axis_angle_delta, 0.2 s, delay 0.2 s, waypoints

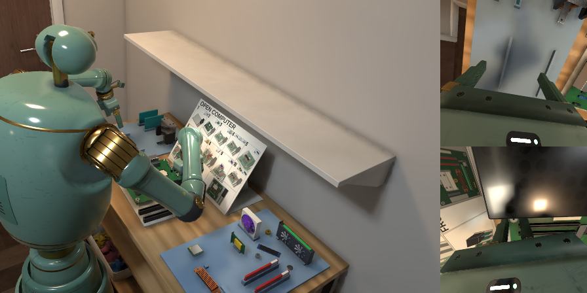R 464 -144 44, 0 0 -100, -100 10 0, 22. L 468 319 123, 25 -4 -97, -17 -98 0, 110. Base. Camera -404 -942 964, 68 51 -53, 66 -75 11

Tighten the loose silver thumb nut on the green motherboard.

right position: 0.0 0.0 0.0; rotation: -0.10 -0.17 -0.98 0.2; gripper: 0.0
left position: 0.0 0.0 0.1
base: 0.0 0.0 0.0
